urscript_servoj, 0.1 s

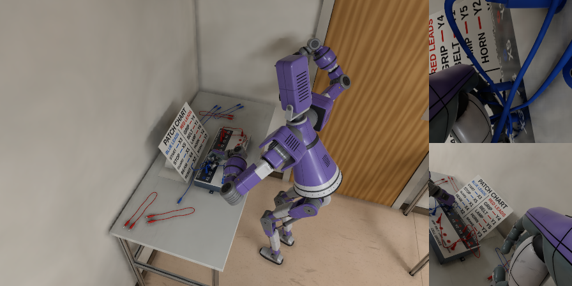R joints 114 101 -46 105 136 -90 -29, 310 -370 421, 12 21 -97, 62 75 24, 10, tips 17 29 106, 18 65 108, 6 43 74, -10 40 66. L joints 56 58 -66 135 -13 -90 23, 453 265 75, 39 73 -57, -88 47 -1, 0, tips 16 -34 106, 18 -56 109, 7 -44 65, -10 -42 58. Torso joints 444. Base. Camera -306 1232 1466, 42 -57 -70, -81 -59 -1
servoj([1.9907, 1.7685, -0.8043, 1.8298, 2.3783, -1.5739, -0.5025]) # right
rq_move(228) # right
set_thumb([0.017, 0.029, 0.106]) # right
set_index([0.018, 0.065, 0.108]) # right
set_middle([0.006, 0.043, 0.074]) # right
set_ring([-0.010, 0.040, 0.066]) # right
servoj([0.9837, 1.0126, -1.1513, 2.3535, -0.2201, -1.5696, 0.3966]) # left
rq_move(254) # left
set_thumb([0.016, -0.034, 0.106]) # left
set_index([0.018, -0.056, 0.109]) # left
set_middle([0.007, -0.044, 0.065]) # left
set_ring([-0.010, -0.042, 0.058]) # left
set_torso([0.444])
set_base([0.000, 0.000, 0.0000])

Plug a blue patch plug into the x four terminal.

servoj([1.9096, 1.6032, -0.7827, 1.8291, 2.1988, -1.5352, -0.3130]) # right
rq_move(227) # right
set_thumb([0.018, 0.029, 0.106]) # right
set_index([0.017, 0.066, 0.108]) # right
set_ring([-0.010, 0.041, 0.065]) # right
servoj([1.0035, 0.9922, -1.1378, 2.4030, -0.2025, -1.6337, 0.3588]) # left
rq_move(228) # left
set_thumb([0.018, -0.028, 0.108]) # left
set_index([0.018, -0.066, 0.108]) # left
set_middle([0.006, -0.044, 0.074]) # left
set_ring([-0.010, -0.040, 0.065]) # left
set_base([0.000, 0.000, -0.0001])
